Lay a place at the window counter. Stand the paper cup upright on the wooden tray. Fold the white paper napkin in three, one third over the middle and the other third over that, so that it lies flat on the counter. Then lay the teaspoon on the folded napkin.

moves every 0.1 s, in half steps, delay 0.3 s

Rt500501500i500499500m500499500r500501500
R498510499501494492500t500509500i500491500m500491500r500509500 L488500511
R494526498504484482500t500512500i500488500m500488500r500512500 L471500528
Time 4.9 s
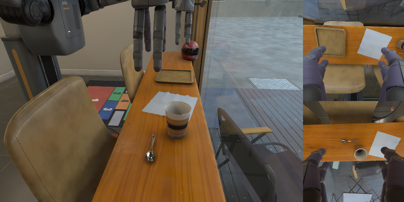C529 R500531376500600500511500599152t522413676i522587676m478587676r478413676e396443370 L535539480500600500489500401151t522588676i522412676m478412676r478588676e481487571

R490536499505478474500t500511500i500489500m500489500r500511500 L452498549
R490538499503476472500t500508499i500490499m500490499r500510499 L436496563
R492538499501476473500t500505500i500489500m500489500r500511500 L429498573
R494538500500476475500t500505500i500491500m500491500r500509500 L427500579
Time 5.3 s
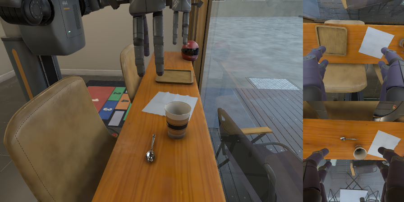C529 R500535376509600502503497600135t522423676i522577676m478577676r478423676e392446367 L531539485500600500489500401151t522588676i522412676m478412676r478588676e480488575

R496538501499476478500t500506500i500495500m500495500r500505500 L424500580
R497538501496478480500t500503500i500499500m500499500r500501500 L422500579
R501538503496478482500t500505501i500486500m500486500r500514500 L422500579
R505536504495478484500t500501500i500499500m500499500r500501500 L424500580e431506578
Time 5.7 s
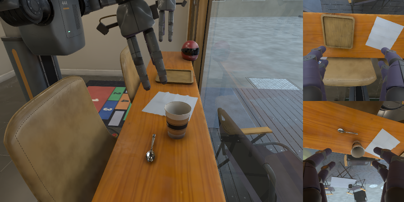C529 R499543376528596507484497599116t522430676i522565676m478565676r478435676e378458358 L515539500501600500489500401151t522588676i522412676m478412676r478588676e472489593

R509534505494478485500t500504500i500494500m500494500r500506500 L424500580
R513532505491478489500t500502500i500506500m500506500r500494500 L425498578
R515530505490478492500t500501500 L422500579
R519528506491480495500 L424500580
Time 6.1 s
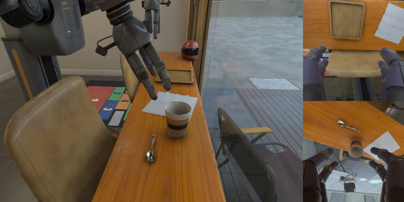C529 R500551377539592510467504594105t522435676i522559676m478559676r478441676e372466355 L499539517501600499489500401151t522588676i522412676m478412676r478588676e459491612

R520524509491480497500 L431500572
R522520510489478501500 L441500562
R526518509488478504500 L455500546
R528516510487478506500e543552481 L470500532
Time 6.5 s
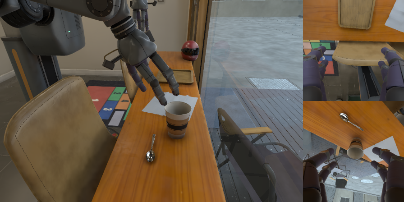C529 R504558378542590511453512587108t522436676i522563676m478563676r478437676e374471352 L482539534501600499489500401151t522588676i522412676m478412676r478588676e439496627

R525512507489482507500e536536487 L485500520
R520510505491484508500e539502498
R517506506491484508500e541468510
R519506506490484509500e549454517 L500500500
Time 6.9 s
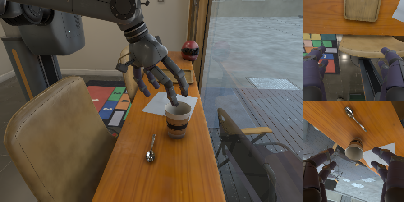C529 R509561380537592509438517577108t522436676i522563676m478563676r478437676e382480348 L473539543501600500489500401151t522588676i522412676m478412676r478588676e424499633

R522508510492480512500e560452523
R524510510490478516500e569456526
R525510508490476518500
R523508508489476520500
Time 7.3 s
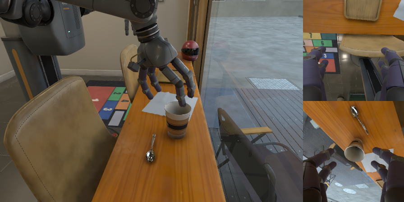C529 R513563381530595507428517567108t522436676i522563676m478563676r478437676e392475350 L472539544500600500489500401151t522588676i522412676m478412676r478588676e423499634

R521506507491476520500
R520506509493476521500
R519506506492478523500
R513506505494484517500
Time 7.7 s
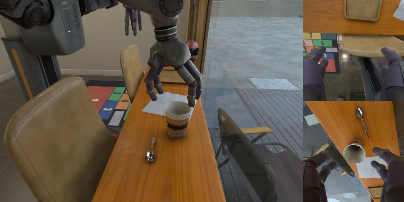C529 R517565383514599503415510551108t522436676i522563676m478563676r478437676e408467356 L473539544500600500489500401151t522588676i522412676m478412676r478588676e423499634

R506502502497492508500
hold
hold
hold
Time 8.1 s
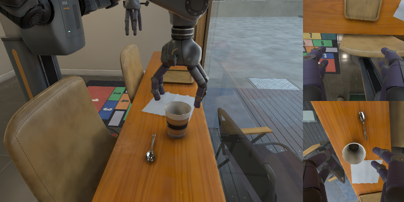C529 R521567384499600500408500538108t522436676i522563676m478563676r478437676e422464364 L473539544500600500489500401151t522588676i522412676m478412676r478588676e423499634

hold
hold
hold
R498498495
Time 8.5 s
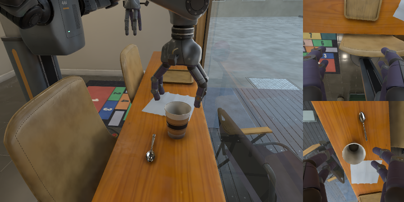C529 R520567384500600500407500538108t522436676i522563676m478563676r478437676e423464364 L473539544500600500489500401151t522588676i522412676m478412676r478588676e423499634

R497494490501502498500
R497492484499502497500
R494490479498504499500
R492488474498504499500
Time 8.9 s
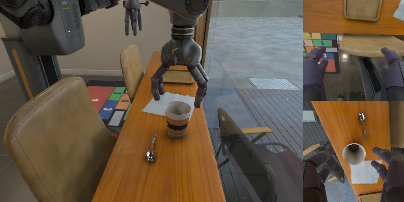C529 R520566383500600500408500538108t522436676i522563676m478563676r478437676e423464364 L473539544500600500489500401151t522588676i522412676m478412676r478588676e423499634

R491486470498504499500
R488486466498506499500
R488482462496506499500
R484482459496506499500
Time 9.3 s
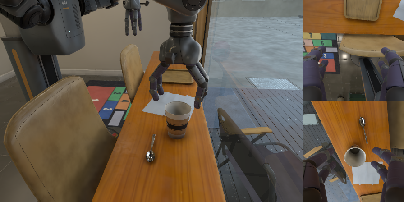C529 R519564379501600499409501541108t522436676i522563676m478563676r478437676e420464362 L473539544500600500489500401151t522588676i522412676m478412676r478588676e423499634

R483482456496508499500
R480482453496508499500
R477482450498508499500
R476480452498508499500
